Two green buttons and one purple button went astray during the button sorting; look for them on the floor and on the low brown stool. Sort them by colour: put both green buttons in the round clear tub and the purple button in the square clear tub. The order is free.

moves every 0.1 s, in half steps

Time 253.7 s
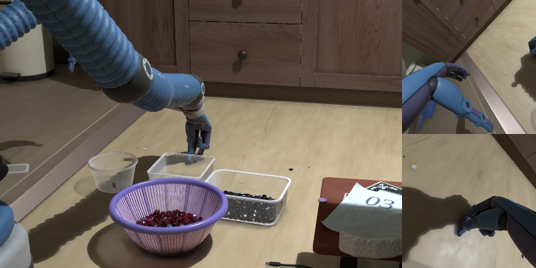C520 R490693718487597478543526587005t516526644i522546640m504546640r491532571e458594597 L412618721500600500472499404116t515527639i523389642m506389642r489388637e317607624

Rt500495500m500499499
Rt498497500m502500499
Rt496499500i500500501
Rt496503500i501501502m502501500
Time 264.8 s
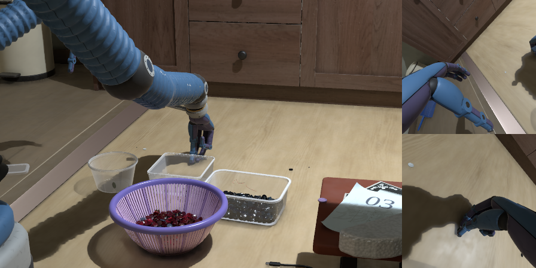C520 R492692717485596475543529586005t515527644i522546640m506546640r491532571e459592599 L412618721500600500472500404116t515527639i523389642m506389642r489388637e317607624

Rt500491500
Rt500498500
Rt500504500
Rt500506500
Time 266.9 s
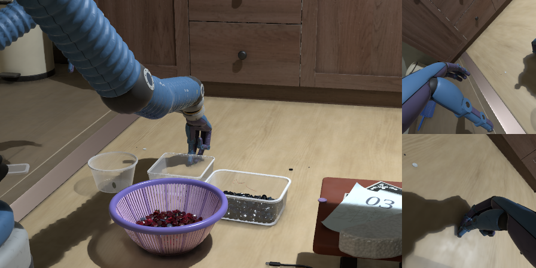C520 R490692715488597480543523587006t515526644i522546640m505546640r491532571e459598591 L412618721500600500472500404116t515527639i523389642m506389642r489388637e317607624

R497496495t500501500
hold
Rm501500501
Rt500499500m501501502
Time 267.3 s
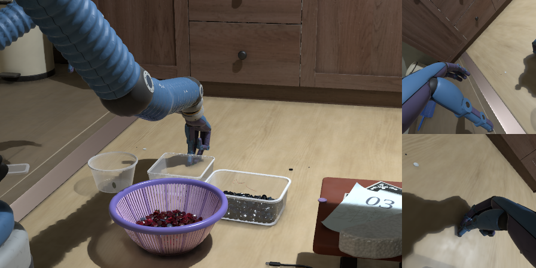C520 R490692715488597481544522587004t515527644i522546640m506546639r491532571e459599590 L412618721500600500472500404116t515527639i523389642m506389642r489388637e317607624

hold
Rm500502502
Rm500503502
R500494498m499504502
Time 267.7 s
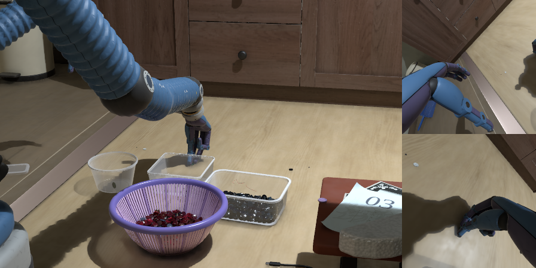C520 R490692715488597481543522587005t515526644i522546640m506545640r491532571e459599590 L412618721500600500472500404116t515527639i523389642m506389642r489388637e317607624

R500492498m499505502
R502490500m499505501
R505492507498500502500
R508492512493500503500m500500499
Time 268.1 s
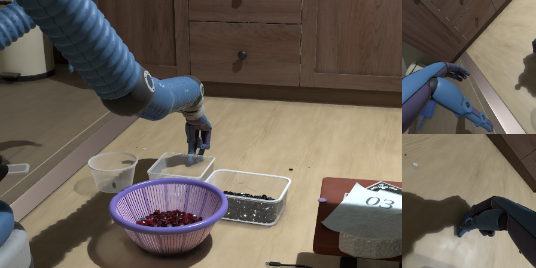C520 R490692715488597480543523587007t515526644i522546640m505550641r491532571e459598591 L412618721500600500472500404116t515527639i523389642m506389642r489388637e317607624

R507494514491500504500m501497499
R504496509493500503500m501496499
R501498504
hold
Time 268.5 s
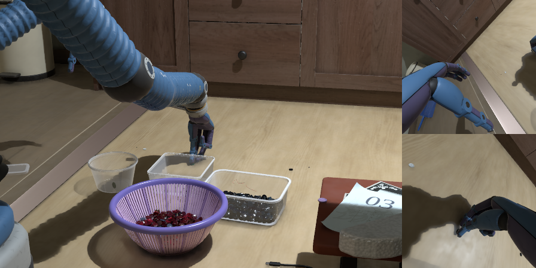C520 R492692717486596475543528586006t515526644i522546640m506547640r491532571e459593597 L412618721500600500472500404116t515527639i523389642m506389642r489388637e317607624

hold
R500494500
hold
hold
Rt500497500
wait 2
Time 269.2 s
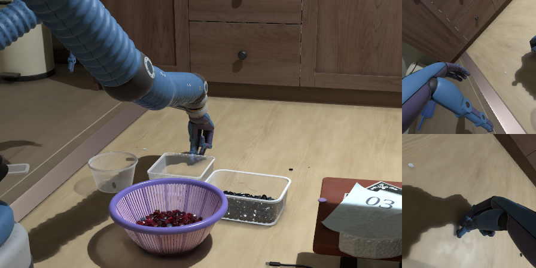C520 R492692717486596476543528586008t515524644i522546640m506547640r491532571e459593598 L412618721500600500472500404116t515527639i523389642m506389642r489388637e317607624

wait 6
R500496498
R500498498502500500500
hold
R498498498
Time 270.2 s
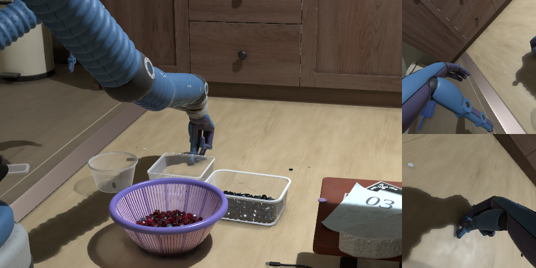C520 R492692717485596476543528586008t515523644i522546640m506547640r491532571e459593597 L412618721500600500472500404116t515527639i523389642m506389642r489388637e317607624

hold
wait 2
R500496498502500498500t501500500
R500498498
R500498498502500498500
